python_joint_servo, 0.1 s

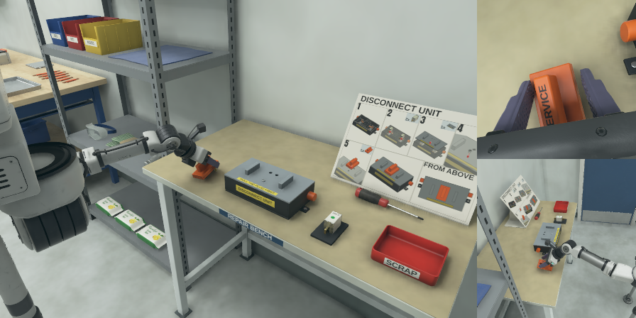R joints -97 73 89 106 -53 -53 149, 749 375 48, 70 20 -69, 28 -96 1, 57. Torso joints 653. Base. Camera 252 -592 649, 47 74 -48, 83 -55 -3
arm.servo_j([-1.693, 1.277, 1.559, 1.844, -0.918, -0.927, 2.607])
arm.gripper.move(0.057)
torso.move(0.653)
base.move(0.000, 0.000, 0.000)

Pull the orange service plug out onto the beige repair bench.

arm.servo_j([-1.694, 1.283, 1.554, 1.848, -0.931, -0.932, 2.607])
arm.gripper.move(0.056)
